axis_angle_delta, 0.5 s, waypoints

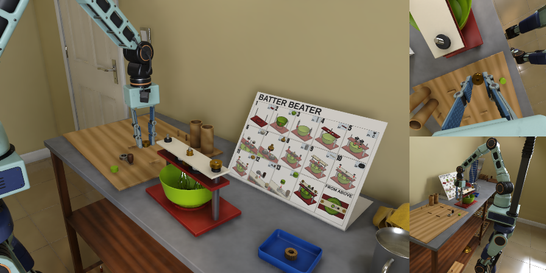R 463 -65 137, 0 0 -100, -98 20 0, 30. Base. Camera -59 -905 559, 63 67 -39, 73 -68 0

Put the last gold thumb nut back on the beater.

position: 0.5 -4.5 9.4; rotation: 0.00 0.01 1.00 33.7; gripper: 0.0
base: 0.0 0.0 0.0
